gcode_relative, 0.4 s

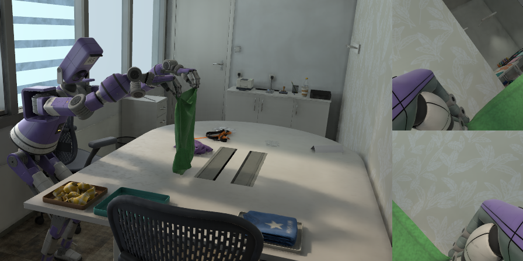R 776 -108 464, 56 26 -79, 72 33 61, 0, tips 12 39 126, 19 48 125, 5 50 126, -13 47 122. L 774 156 468, 56 -26 -79, -72 32 -62, 0, tips 16 -42 126, 23 -51 126, 5 -50 126, -12 -47 122. Base. Camera 1395 -1851 782, -27 93 -26, 95 30 6

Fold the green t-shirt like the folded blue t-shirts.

T1 G91 G1 X18.2 Y0.5 Z13.7 A0.6 B-1.2 C0.3 S0.3
T2 G91 G1 X19.0 Y0.9 Z12.5 A-0.4 B-1.3 C-0.6 S0.1
